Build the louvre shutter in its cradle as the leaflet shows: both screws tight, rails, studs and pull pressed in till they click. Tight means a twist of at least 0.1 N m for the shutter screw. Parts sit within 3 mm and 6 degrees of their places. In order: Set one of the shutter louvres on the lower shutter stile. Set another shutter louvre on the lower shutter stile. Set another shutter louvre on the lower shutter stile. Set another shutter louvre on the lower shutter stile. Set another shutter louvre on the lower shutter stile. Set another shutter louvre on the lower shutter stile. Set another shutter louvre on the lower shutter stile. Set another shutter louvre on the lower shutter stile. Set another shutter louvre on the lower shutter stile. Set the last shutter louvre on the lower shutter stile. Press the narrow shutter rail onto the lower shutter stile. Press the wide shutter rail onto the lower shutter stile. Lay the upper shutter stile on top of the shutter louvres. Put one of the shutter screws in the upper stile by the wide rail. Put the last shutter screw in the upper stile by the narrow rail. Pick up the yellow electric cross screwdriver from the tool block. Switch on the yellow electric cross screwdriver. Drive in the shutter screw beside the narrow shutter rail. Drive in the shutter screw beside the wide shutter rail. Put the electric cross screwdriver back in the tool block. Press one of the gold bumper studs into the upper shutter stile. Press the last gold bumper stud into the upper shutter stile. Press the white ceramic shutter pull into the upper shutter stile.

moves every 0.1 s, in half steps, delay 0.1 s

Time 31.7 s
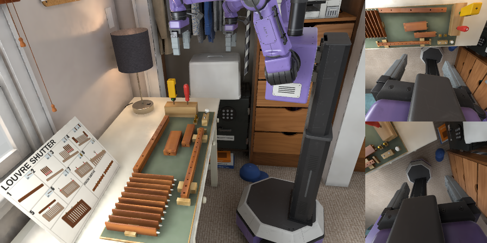C530 R564597606500600500541500591094e643531633 L497575526500600500541500591094e563519473

R503500501
hold
hold
hold
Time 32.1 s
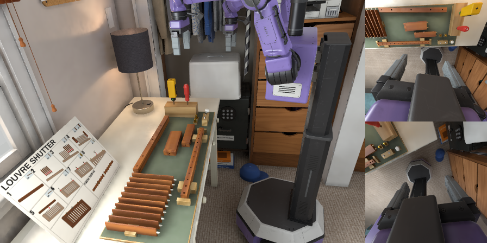C530 R564598606500600500541500591094e643531633 L497575526500600500542500591094e563519473

hold
L500504500502502499500
L503510501504504495500e497500499
L503522501509508491500e496502500
L504534500515510485500e493502499
L504546500522514482500e490504498
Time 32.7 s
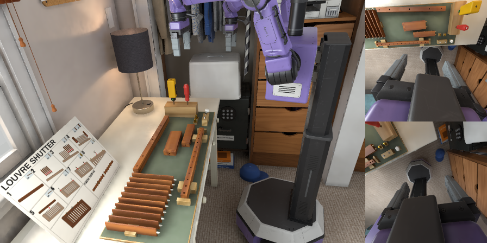C530 R564597606500600500541500591094e643531633 L497577526503600503544496590094e562519473

L504554500529516478500e488506495
L502560499536516479500e486506494
L499564498543516479500e483508493
L491566496551512484500e483508493
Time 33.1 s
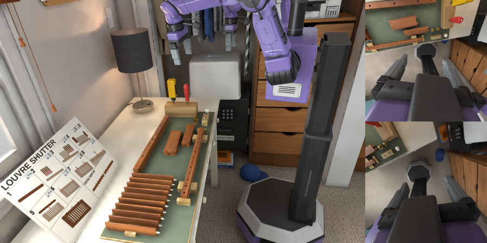C530 R564597606500600500541500591094e643531633 L498587526518596521551473582094e560520473

L482568492556508491500e482508492
L469568485559502500500e482508492
L456566473558494510500e481510490
L442566458554484521500e483510489
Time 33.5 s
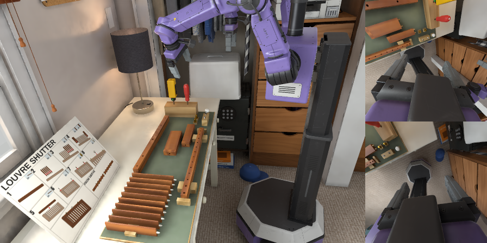C530 R564597606500600500541500591094e643531633 L494599524521584550552447567094e556522471

L430566440548476531500e483510489
L422570417537468539500e483510489
L419572391524462546500e485510490
L422574365510456549500e485508490
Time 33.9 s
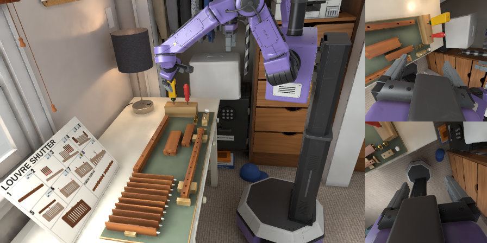C530 R564597606500600500541500591094e643531633 L484608515501572570553441560094e553524469

L431576344497452549500e486508491
L444576326484450547500e488508490
L462576314471450540500e489508492
L483572310463454533500e490508494
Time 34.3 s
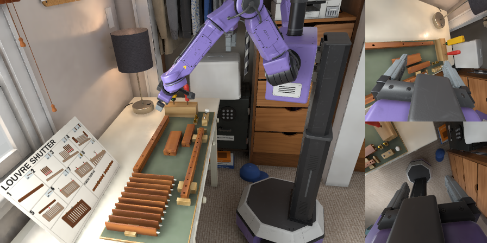C530 R564598606500600500541500591094e643531633 L472621489464567564549455575094e551525467

L503564313459456524500e491506496
L520558324459460517500e491506496
L531550341460466510500e494504497
L538542362462470505500
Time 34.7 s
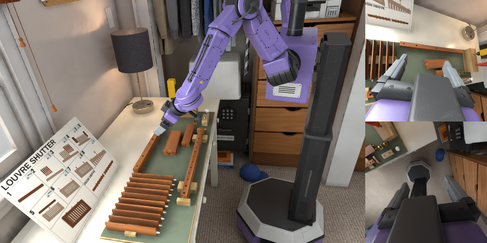C530 R564597606500600500541500591094e643531633 L473632459441572537534480592094e549526466

L538532385467476502500
L534522411474482498500
L525514441483488498500
L514508467490494498500
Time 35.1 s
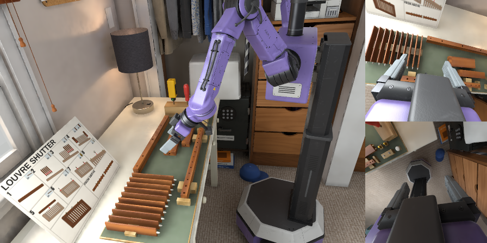C530 R564597606500600500541500591094e643531633 L479637439437576515520498598094e548527466

hold
hold
hold
hold
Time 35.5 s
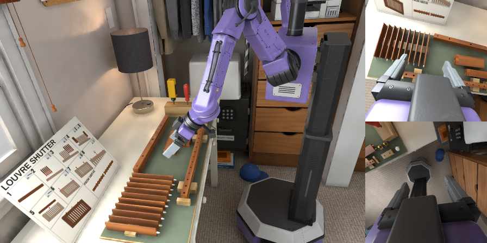C530 R564597606500600500541500591094e643531633 L480638437437577513519500598094e548527466

R492512484499492503500e489510513 L500522500
R482524466498482508500e476522527 L500550500500500500460
R470542443496470514500e458532536 L500586500500500500460
R460552429493464517500e450528529 L498610501500500500460
R454558418492458520500e442522519 L500624500500498500460
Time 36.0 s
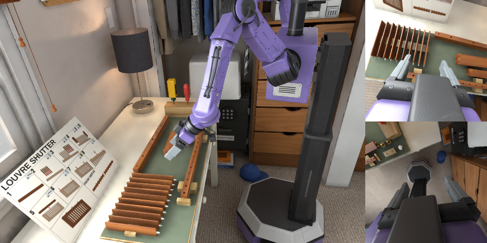C530 R561602601495600499530503595094e637535638 L480646437437577513519500598052e541533461

R450558415492456523500e438518510 L502624499500498500463
R452556414492456523500e435518505 L502606499
R452554414492456523500e433518502 L502582499
R453554416492456523500e432520500 L502548499
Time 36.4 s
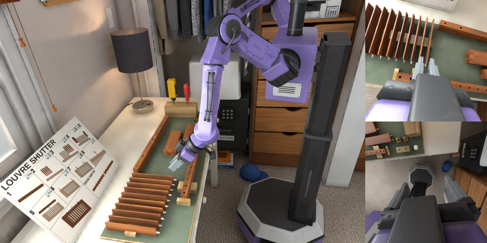C530 R553611587485599492506509599094e626537638 L480666437437577512519500598016e531547455

R454552418490456524500
R458550421490456524500
R463548422490456524500
R468546427491456525500 L501500502
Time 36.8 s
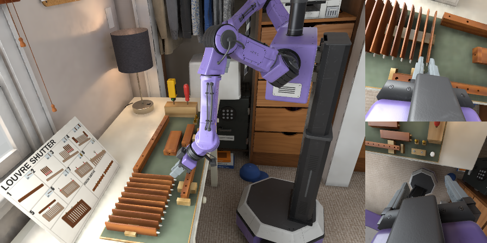C530 R546620573476596483480512597094e615541637 L480670437437577512519500598016e530549454

R470546427491456525500e446536501
R475544432491456525500
R480544433491456525500 L500500500
R483540439491456525500
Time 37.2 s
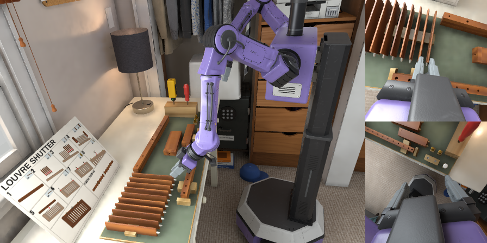C530 R541629560469590470451512587094e606546637 L480670437437577512519500598016e530549454

R486540440491456525500
R488538443491456525500
R490536447490458524500e463552506
R490534451492458523500e466556509
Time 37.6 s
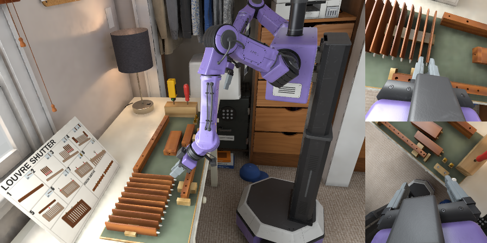C530 R539634551466585459432509573094e599553637 L480670437437577512519500598016e530549454

R490530456492460523500e470554507
R491526462493466522500e476546506
R493518470495472516500e480542506
R495512482497482511500e488526504
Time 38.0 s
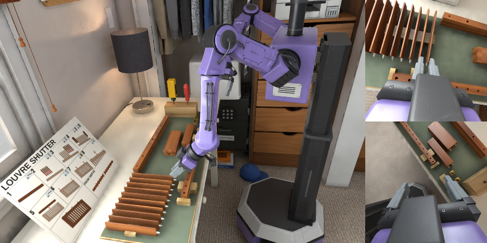C530 R537639544467578448417502556094e595562638 L480670437437577512519500598016e530549454

Re495514503
hold
hold
hold
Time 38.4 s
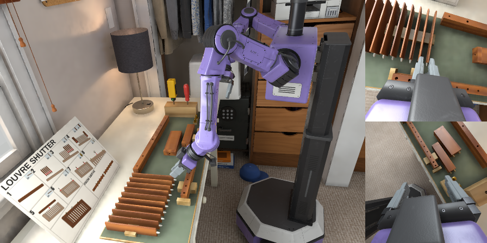C530 R537640542467577445414500551094e594563638 L480670437437577512519500598016e530549454

Le492504515
Le480512547
Le468522576
Le464532594
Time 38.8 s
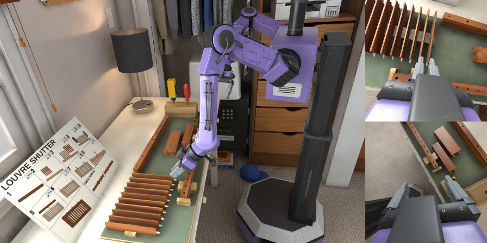C530 R537640542467577445414500551094e594563638 L480670437437577512519500598016e527550460

Le466540597
Le471544590
hold
hold
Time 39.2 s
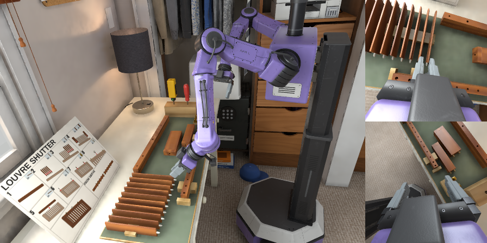C530 R537640542467577445414500551094e594563638 L480670437437577512519500598016e522557474

hold
hold
L479498511498502501500
L462502522498504501500
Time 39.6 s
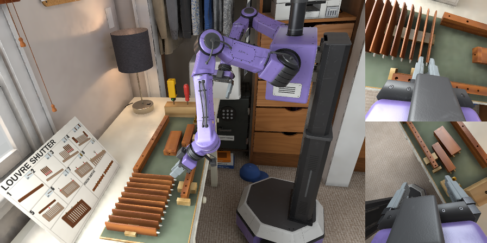C530 R537640542467577445414500551094e594563638 L480670437437577512519500598016e522557475

L460514523
L478532514
L493544504
L499550498
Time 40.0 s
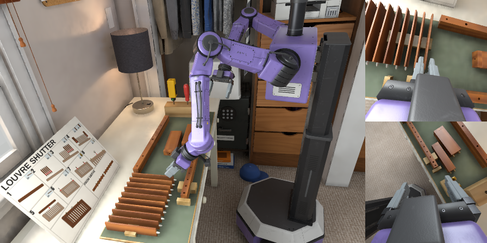C530 R537640543467577445414500551094e594563638 L475674440437577513520500598016e521561476

L502550499
L500544500
L501530502
L500516500
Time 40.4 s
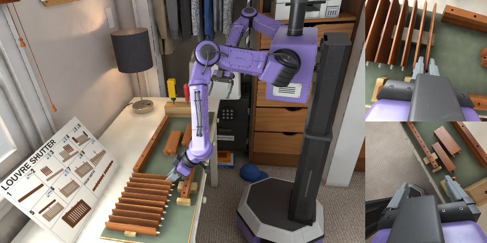C530 R537640542467577445414500551094e594563638 L475682440437576513520500598016e519567474

hold
L502502499
hold
L500500500500500500485
hold
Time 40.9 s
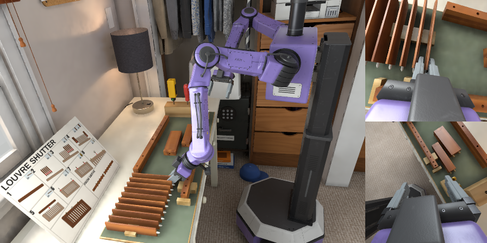C530 R537640542467577445414500551094e594563638 L475683440437576513520500598016e518568474

hold
hold
L500486500
L500462500e508472516
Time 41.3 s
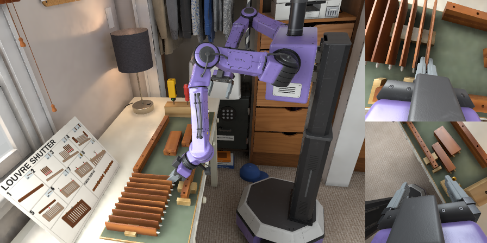C530 R537640542467577445414500551094e594563638 L475682440437577513520500598008e518568474

L502434504498500492500
L506412508496500480500
L510404510493500465500
L513404511491500457500e545426571
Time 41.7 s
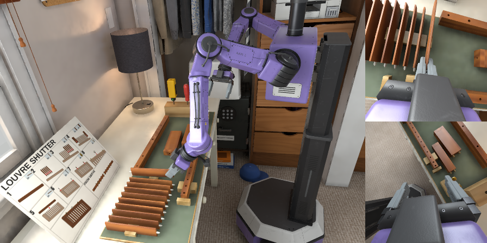C530 R537640542467577445414500551094e594563638 L475670441444582512521500598008e523557481

L515410510489500454500e544444574
L514416513488500452500e539464577
L516422517489500449500e532480573
L518426522489500449500e528492569
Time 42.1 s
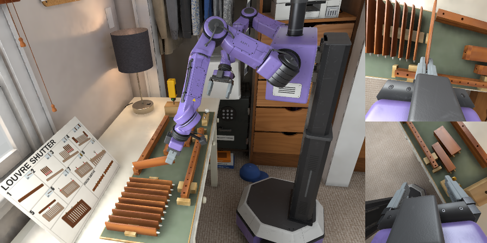C530 R537640542467577445414500551094e594563638 L478656444468594507521500598008e529549494

L521432527489500449500e523502560
L523436531489500449500e518508551
L525440534489500449500
L526444536489500449500
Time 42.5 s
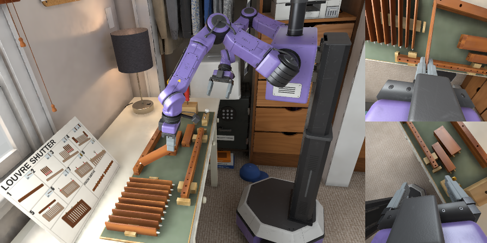C530 R537640542467577445414500551094e594563638 L482644449499600500521500598008e533550503

L528446540489498449500
L527450542489500449500
L527454547490500451500
L529458550490500451500e497514511
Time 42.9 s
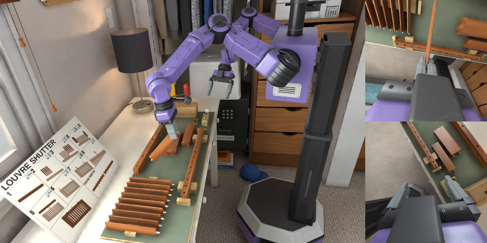C530 R537640542467577445414500551094e594563638 L486636456527596494521500598008e534551506

L532462551490500451500e493516508
L533466550489500449500e490518503
L536472547489500449500e486518496
L538478541489500449500e485520492
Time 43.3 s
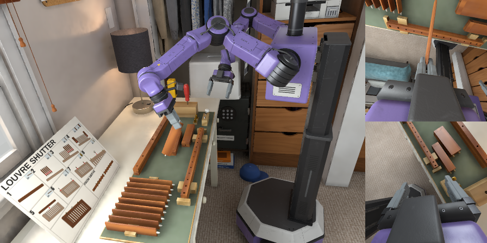C530 R537640542467577445414500551094e594563638 L491630463549587489520501598008e533553507

L542486537492500450500e482522492
L548496531493500452500
L548508522492500459500
L547520511494500472500
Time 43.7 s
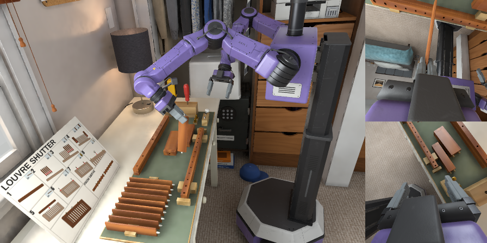C530 R537640542467577445414500551094e594563638 L498629469570570485521500598008e530556506

L538524503496500484500
hold
L512508501
hold
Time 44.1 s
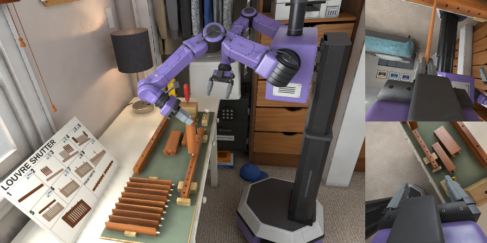C530 R537640542467577445414500551094e594563638 L503632469575564484520500598008e530558507

hold
L500500500
hold
L501504497
L501508497
L501510497
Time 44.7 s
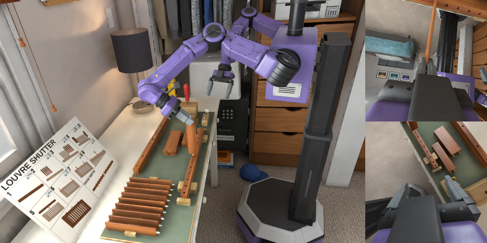C530 R537640542467577445414500551094e594563638 L503633469575564484521500598008e530559508

L500512500
L500512500
L500512500
L500508500
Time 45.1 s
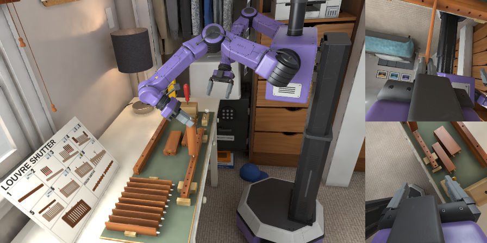C530 R537640542467577445414500551094e594563638 L503635469575564484521500598008e530560507

hold
L500502500
hold
hold
L502504499
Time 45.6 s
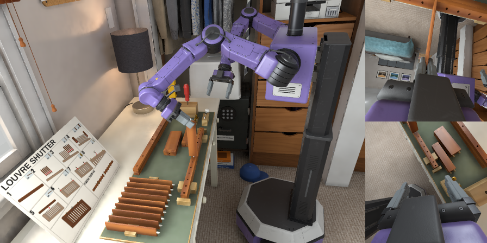C530 R537640542467577445414500551094e594563638 L503635469575564484521500598008e529560507

L503508501500500500514
L503510501500500500509
L503506501
hold
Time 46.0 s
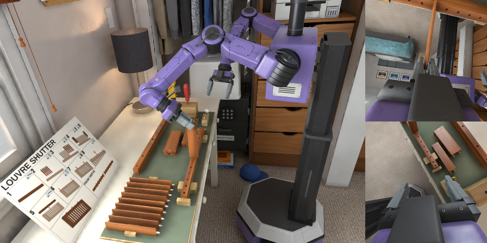C530 R537640542467577445414500551094e594563638 L503637469575564484521500598017e529560508

L497496499
L483478502502500508500
L467458506503500514500e510476497
L448436505505500527503e515462494
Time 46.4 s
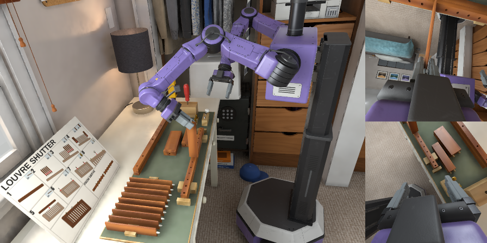C530 R537640542467577445414500551094e594563638 L501634469573567485521500598017e530559507

L438430499507500535500e518458491
L443452478509500543497e519460492
L454484456511500546500e516470496
L467512438510500549500
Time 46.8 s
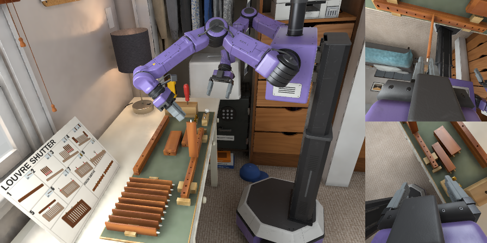C530 R537640543467577445414500551094e594563638 L492626467557581488520500598015e533552506

L472524431510500549500
L474528430508500550500
L474530430508500550500
L475532432509500552500e502484487
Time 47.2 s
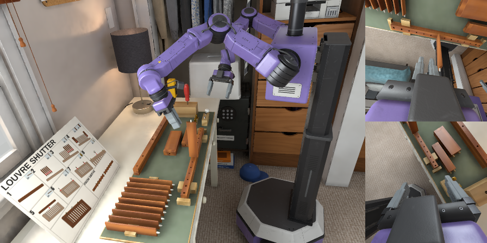C530 R537640542467577445414500551094e594563638 L487631454529596494520500598015e534549505

L475534432509500552500e500486482
L475540436509500552500e497486477
L475544441508500550500e497486468
L475552448508500550500e492486459
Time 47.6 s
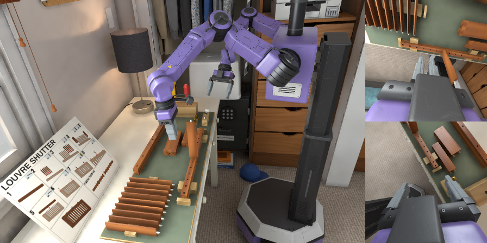C530 R537640542467577445414500551094e594563638 L483636445504600500520500598015e534547501

L476558454509500552500e489486449
L475566461511500551500e485488438
L478574467511500551500
L479584473509500552500
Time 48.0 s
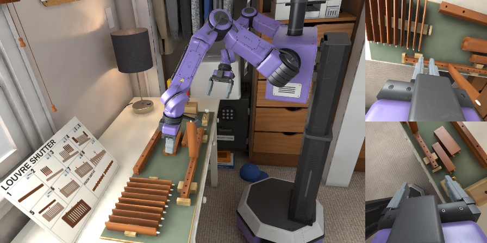C530 R537640542467577445414500551094e594563638 L479647438475597506521499598015e531545491

L480592479508500550500e477510397
L481596485508500550500e471528391
L482594487509498547500e467548395
L484582488508498541500
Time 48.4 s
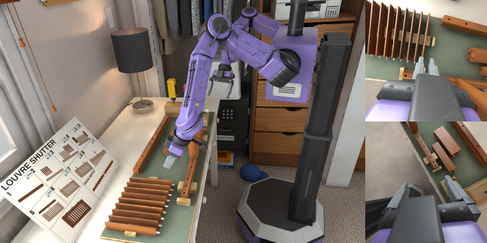C530 R537640542467577445414500551094e594563638 L475662435450586511521500598015e527548474

L487562489506498533500
L494538492502500521500
L496518497502500512500
hold
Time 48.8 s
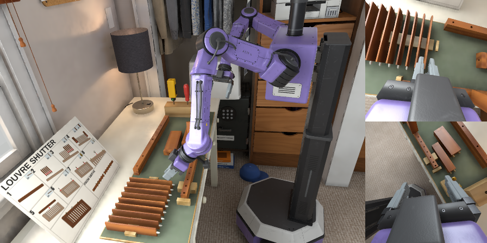C530 R537640542467577445414500551094e594563638 L474670434437577513521500598015e524555465

hold
hold
hold
L500516500
L500534500500498500500
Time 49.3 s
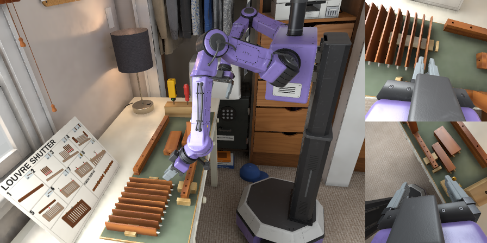C530 R537640542467577445414500551094e594563638 L473671434437576513521500598015e524555464

L500548500
L500552500
L500548500
L502542499
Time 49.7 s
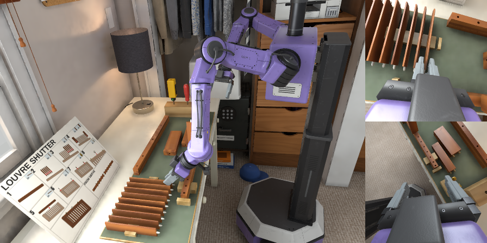C530 R537640542467577445414500551094e594563638 L473680434437577513520500598015e522562462

L502530499
hold
hold
hold
